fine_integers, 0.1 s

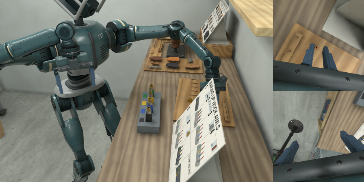R 428 -217 1115, 14 0 -99, 26 97 4, 110. L 629 355 901, 35 -22 -91, -52 -85 0, 22. Base. Camera 1251 -540 1565, -71 51 -48, 59 80 -2
42783,-21703,111522,3921,29746,255,11000,62903,35491,90137,28529,-8029,6055,2246,0,0,0

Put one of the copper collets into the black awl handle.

42765,-21725,111493,3929,29743,261,11000,62933,35415,90104,28583,-8012,6119,2246,9,-3,-2
